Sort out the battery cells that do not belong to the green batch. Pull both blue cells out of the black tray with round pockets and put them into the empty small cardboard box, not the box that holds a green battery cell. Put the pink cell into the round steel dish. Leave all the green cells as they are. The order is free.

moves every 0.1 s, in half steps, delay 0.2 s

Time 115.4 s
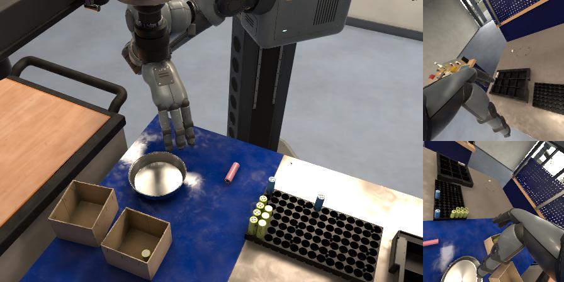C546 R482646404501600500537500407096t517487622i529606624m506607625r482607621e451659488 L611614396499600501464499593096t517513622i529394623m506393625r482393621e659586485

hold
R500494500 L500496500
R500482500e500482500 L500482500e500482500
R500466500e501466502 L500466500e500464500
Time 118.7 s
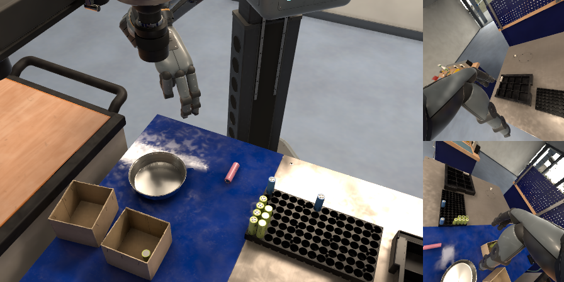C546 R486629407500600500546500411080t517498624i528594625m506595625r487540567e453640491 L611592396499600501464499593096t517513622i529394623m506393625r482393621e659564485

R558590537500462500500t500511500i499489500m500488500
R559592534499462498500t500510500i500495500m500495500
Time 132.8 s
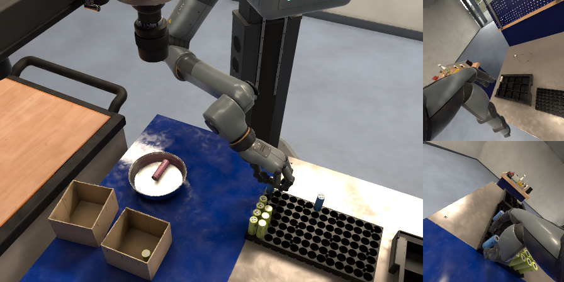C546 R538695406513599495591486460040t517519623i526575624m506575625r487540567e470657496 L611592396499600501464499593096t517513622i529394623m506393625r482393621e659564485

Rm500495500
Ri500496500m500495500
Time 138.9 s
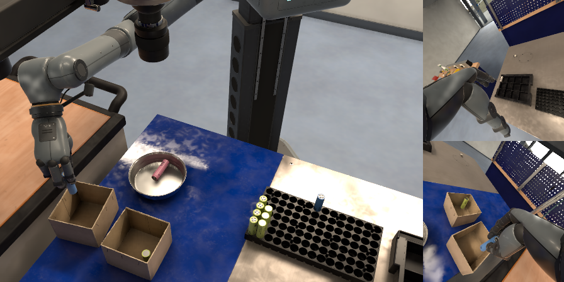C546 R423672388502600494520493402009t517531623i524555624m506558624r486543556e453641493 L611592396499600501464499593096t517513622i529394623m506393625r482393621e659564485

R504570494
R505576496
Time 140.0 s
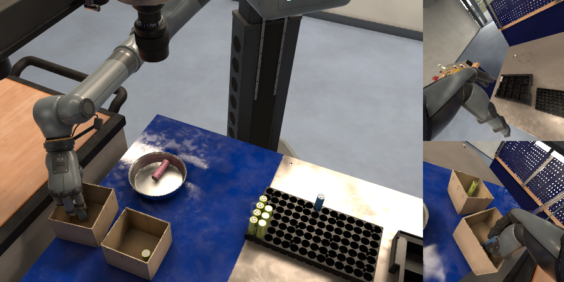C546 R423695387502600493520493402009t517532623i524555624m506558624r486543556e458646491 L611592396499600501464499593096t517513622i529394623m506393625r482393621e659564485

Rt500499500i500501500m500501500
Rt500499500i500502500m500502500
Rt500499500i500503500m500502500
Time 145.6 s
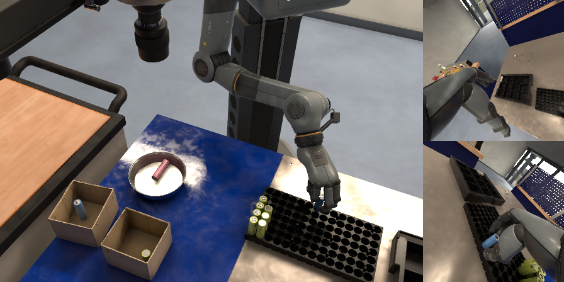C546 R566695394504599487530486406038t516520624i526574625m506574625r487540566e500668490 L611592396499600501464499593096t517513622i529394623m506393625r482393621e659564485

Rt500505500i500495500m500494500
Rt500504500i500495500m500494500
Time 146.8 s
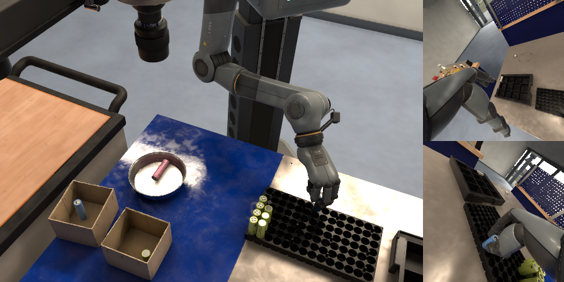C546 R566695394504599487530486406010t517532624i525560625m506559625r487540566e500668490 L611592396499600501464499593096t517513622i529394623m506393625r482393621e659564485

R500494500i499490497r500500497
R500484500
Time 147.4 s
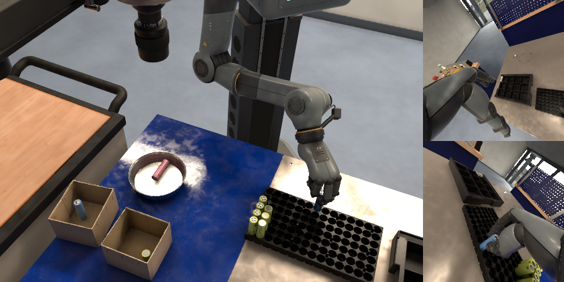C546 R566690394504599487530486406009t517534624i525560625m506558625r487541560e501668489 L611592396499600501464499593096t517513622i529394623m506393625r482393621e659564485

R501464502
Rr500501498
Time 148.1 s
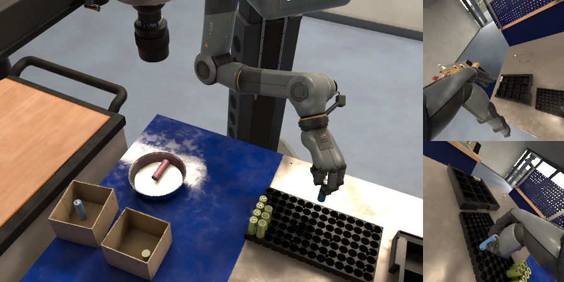C546 R567682394504599487530486406009t517534624i525560625m506558625r486542556e502668487 L611592396499600501464499593096t517513622i529394623m506393625r482393621e659564485

R454444496t501519493m500489495r500501500
R421454493502502499500t501518494m500490496
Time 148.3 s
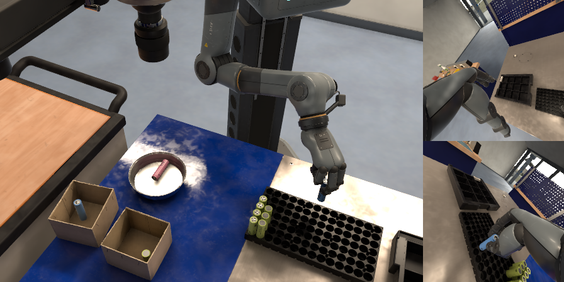C546 R566681394504599487530486406009t517534624i525560625m506558625r486542556e502668487 L611592396499600501464499593096t517513622i529394623m506393625r482393621e659564485

R401474492
R392492492503502501500t502519493m500489495
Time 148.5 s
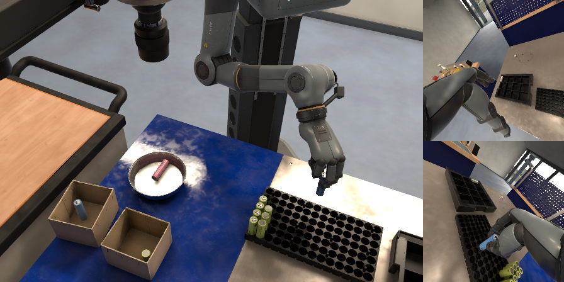C546 R560673393504599487530486406009t517534624i525560625m506558625r486543556e498667486 L612592396499600501464499593096t517513622i529394623m506393625r482393621e659564485

R386500493503504501500t502522492i499489496m500488494
R383498492t502524490i499487495m500487493
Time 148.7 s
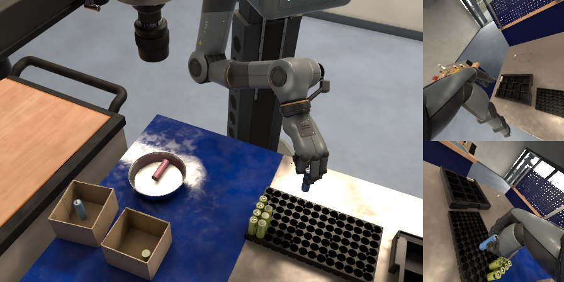C546 R552671393505599487529486405009t517534624i525560625m506558625r486543556e496667487 L612592396499600501464499593096t517513622i529394623m506393625r482393621e659564485

R382498490501504502500t503525490
R385498491
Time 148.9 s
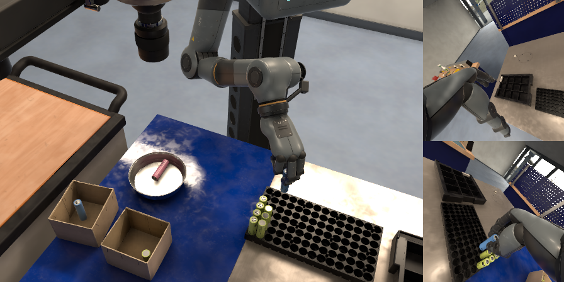C546 R536671392505599488528488405009t517534624i525560625m506558625r486543556e487665492 L611592396499600501464499593096t517513622i529394623m506393625r482393621e659564485

R385498491503504501500
R383496492
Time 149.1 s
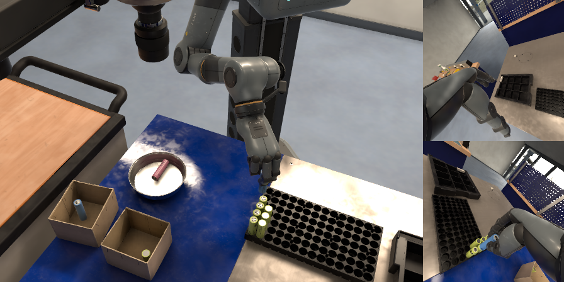C546 R524671391504599489527488404008t516534623i525560625m506558625r486543556e482663495 L611592396499600501464499593096t517513622i529394623m506393625r482393621e659564485

R386498493501502502500
R389500491501504502500
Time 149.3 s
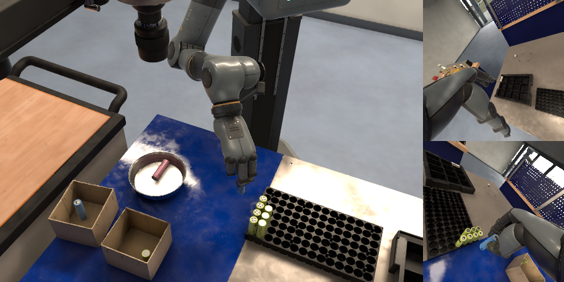C546 R511671390504599489526489404008t516534623i525560625m506558625r486543556e478661497 L611592396499600501464499593096t517513622i529394623m506393625r482393621e659564485

R389500491
R390500493503502501500
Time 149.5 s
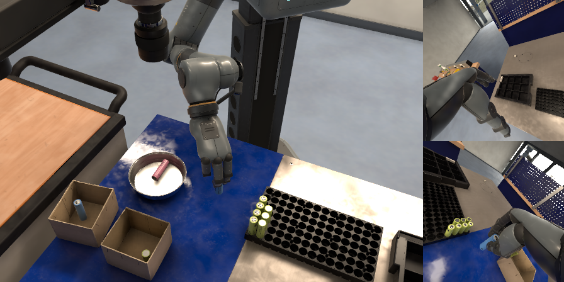C546 R499671389503599490525489404008t516534623i525560625m506558625r486543556e474659498 L611592396499600501464499593096t517513622i529394623m506393625r482393621e659564485

R388496494503502501500
R387496492501504502500
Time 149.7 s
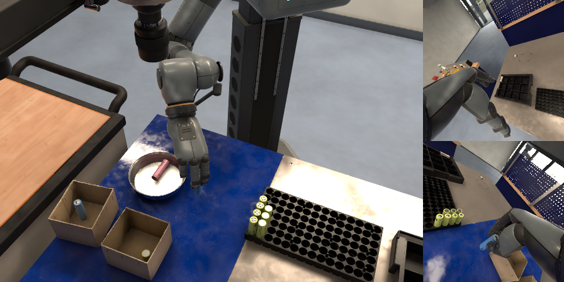C546 R490671389503599490524490404008t516534623i525560625m506558625r486543556e472658499 L611592396499600501464499593096t517513622i529394623m506393625r482393621e659564485

R386500495501504502500
R387502497
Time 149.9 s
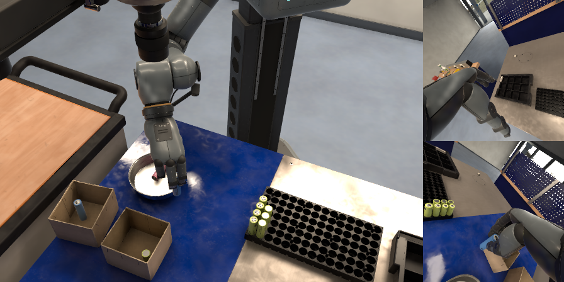C546 R478671388503600491524491403008t516534623i525560625m506558625r486543556e468656499 L611592396499600501464499593096t517513622i529394623m506393625r482393621e659564485

R386502495501504502500
R386502495503504501500
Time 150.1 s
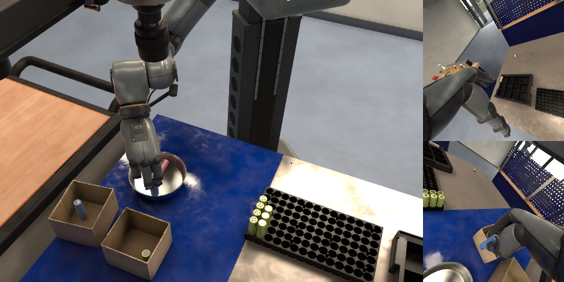C546 R466671387503600491523491403008t516534623i525560625m506558625r486543556e465653499 L611592396499600501464499593096t517513622i529394623m506393625r482393621e659564485

R390500493
R399498493501502502500
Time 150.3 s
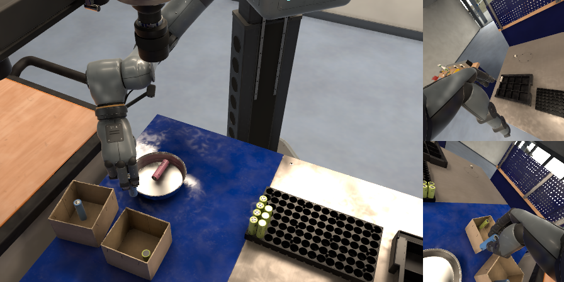C546 R451671387502600492521492403008t517534623i525560625m506558625r486543556e461649496 L611592396499600501464499593096t517513622i529394623m506393625r482393621e659564485

R424500494
R450500497501502502500
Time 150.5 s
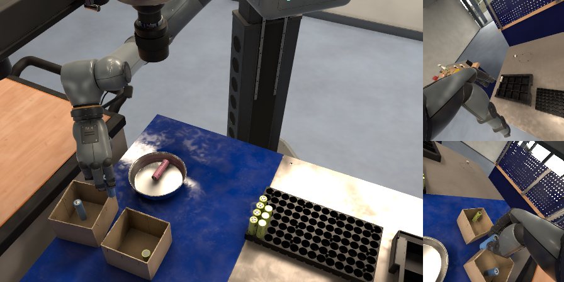C546 R439671386502600493521492402008t517534623i525560625m506558625r486543556e458646493 L611592396499600501464499593096t517513622i529394623m506393625r482393621e659564485

R475500499
hold
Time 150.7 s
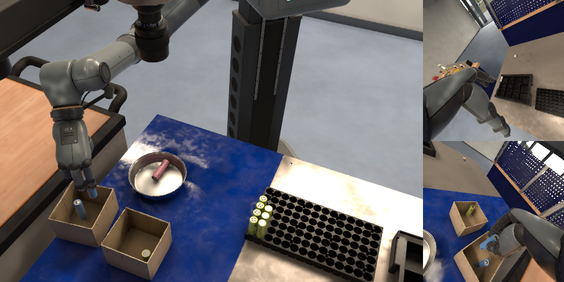C546 R433671386502600493520493402008t517534623i525560625m506558625r486543556e457645492 L611592396499600501464499593096t517513622i529394623m506393625r482393621e659564485

hold
hold
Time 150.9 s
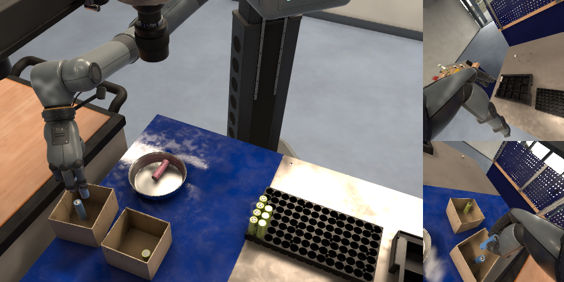C546 R429671386502600493520493402008t517534623i525560625m506558625r486543556e456644491 L611592396499600501464499593096t517513622i529394623m506393625r482393621e659564485

R503514501
R503530501
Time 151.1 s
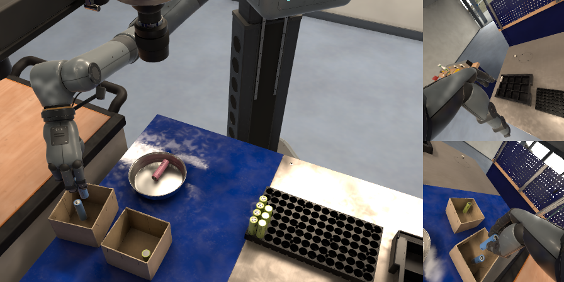C546 R429671385501600493520493402008t517534623i525560625m506558625r486543556e456644491 L611592396499600501464499593096t517513622i529394623m506393625r482393621e659564485

R502552499
R501568497
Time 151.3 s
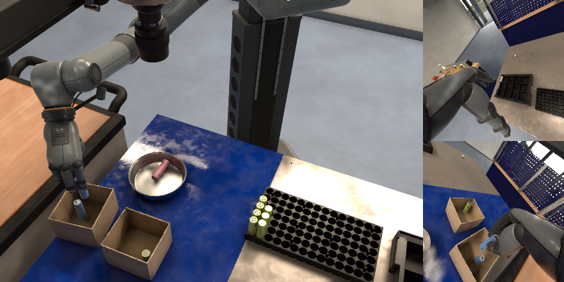C546 R430673386501600493520493402008t517534623i525560625m506558625r486543556e457645492 L611592396499600501464499593096t517513622i529394623m506393625r482393621e659564485

R499574498
R499568498
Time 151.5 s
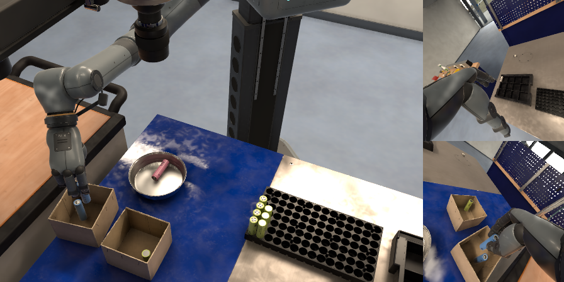C546 R430680385501600493520493402008t517534623i525560625m506558625r486543556e459647492 L611591396499600501464499593096t517513622i529394623m506393625r482393621e659564485

R502554499
R503538501
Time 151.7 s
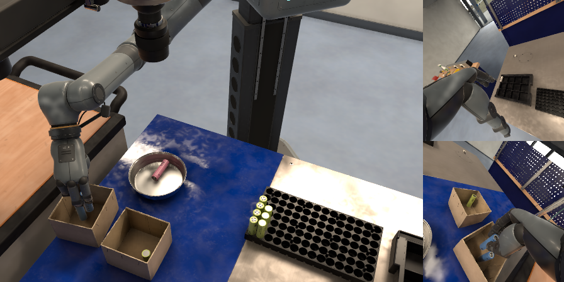C546 R430686385502600494520493402008t517534623i525560625m506558625r486543556e459647491 L611592396499600501464499593096t517513622i529394623m506393625r482393621e659564485

R503518501
hold
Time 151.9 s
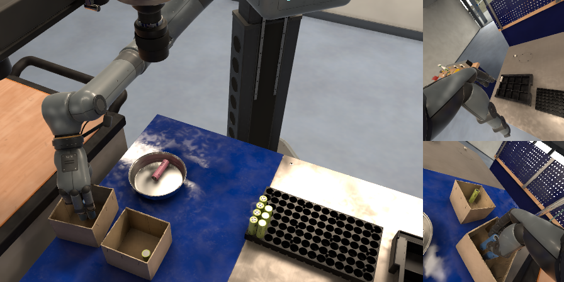C546 R430692385502600494520493402008t517534623i525560625m506558625r486543556e461649491 L611592396499600501464499593096t517513622i529394623m506393625r482393621e659564485

R500500500
hold
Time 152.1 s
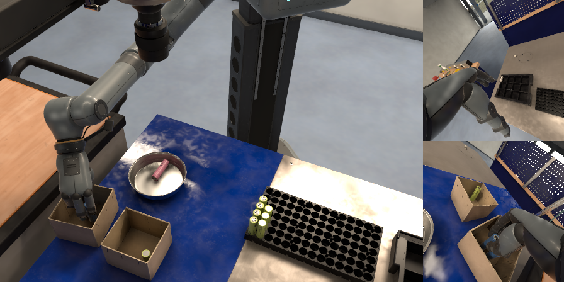C546 R430695385501600493520493402008t517534623i525560625m506558625r486543556e461649491 L611592396499600501464499593096t517513622i529394623m506393625r482393621e659564485

R500500500499500498500t502519493i499490496m500491496
R500498500t500507498i500496499m500497499
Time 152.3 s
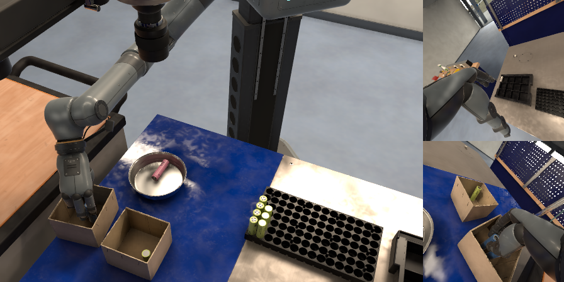C546 R430695385501600493520493402008t517534623i525560625m506558625r486543556e461649491 L611592396499600501464499593096t517513622i529394623m506393625r482393621e659564485

Rt500499500i500501500m500501500
Rt500499500i500501500m500501500
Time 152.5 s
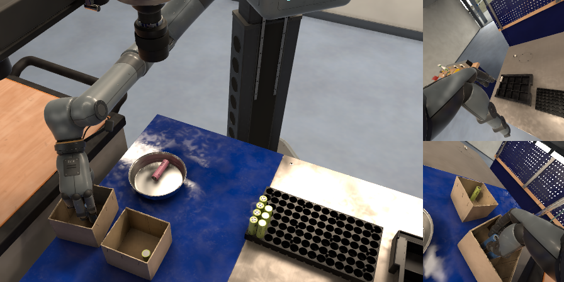C546 R430695385502600493520493402009t516534623i525560625m506558625r486543556e461649491 L611592396499600501464499593096t517513622i529394623m506393625r482393621e659564485

Rt500499500i500502500m500502500
Rt500498500i500502500
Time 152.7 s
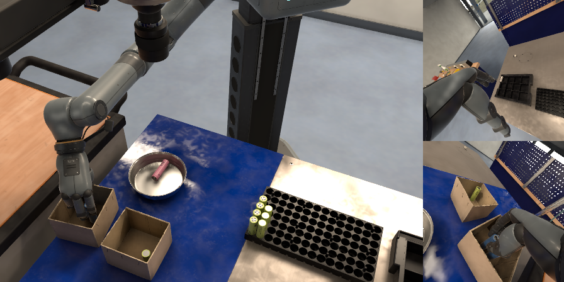C546 R430695385502600493520493402012t516532624i525561625m506559625r486543556e461649491 L611592396499600501464499593096t517513622i529394623m506393625r482393621e659564485

Rt500495500i501505500m500507500r500499502
Rt501494500i501506500m500508499r500499505
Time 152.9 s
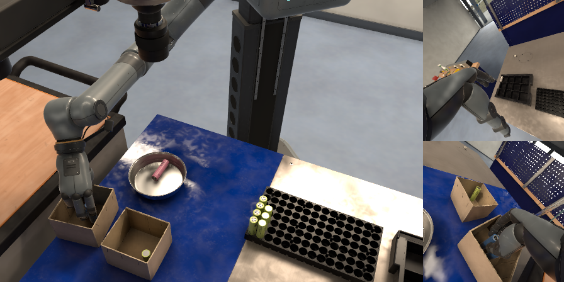C546 R430695385502600493520493402014t516531624i525563625m506561625r486543556e461649491 L611592396499600501464499593096t517513622i529394623m506393625r482393621e659564485

Rt501496500i500504500m500505499r500499505
Ri500501500r500499505
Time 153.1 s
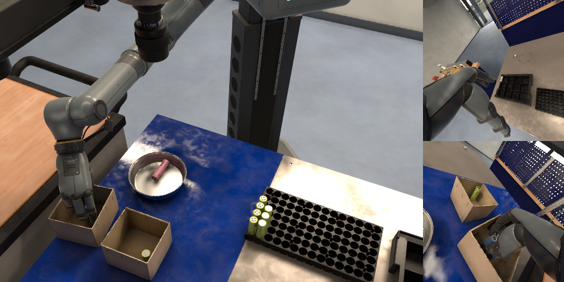C546 R430694385502600493520493402022t516528624i525566625m506566625r487542558e461649491 L611592396499600501464499593096t517513622i529394623m506393625r482393621e659564485

R500498500r500499505
R501486502r500499504
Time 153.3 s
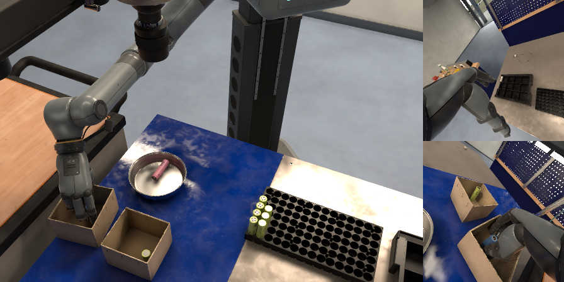C546 R430694385502600493520493402025t517526624i525568625m506567624r487542561e461649491 L611592396499600501464499593096t517513622i529394623m506393625r482393621e659564485

R501468502r500499503
R502446504r500499502
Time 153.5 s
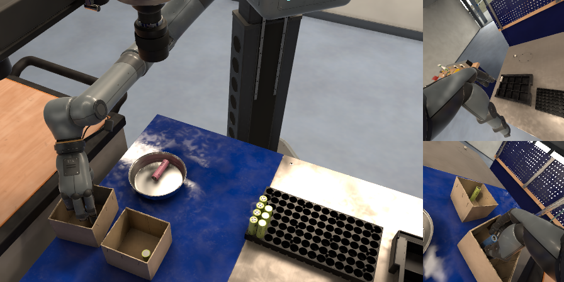C546 R430693385502600493520493402025t517526624i525567625m506567624r487541565e461649491 L611592396499600501464499593096t517513622i529394623m506393625r482393621e659564485

R505428506
R511416513
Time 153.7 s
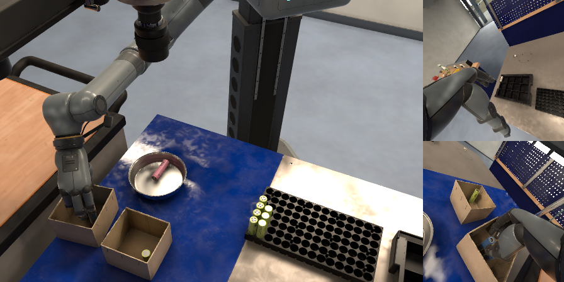C546 R430688385502600493520493402025t517526624i525567625m506567624r487540566e460648492 L611592396499600501464499593096t517513622i529394623m506393625r482393621e659564485

R516414519
R523424529t500501500
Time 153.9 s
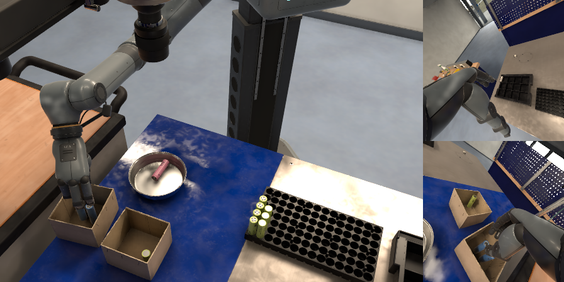C546 R431682386502600493520493402025t517526624i525567625m506567624r487540567e459648493 L611592396499600501464499593096t517513622i529394623m506393625r482393621e659564485

R525436534
R522454532
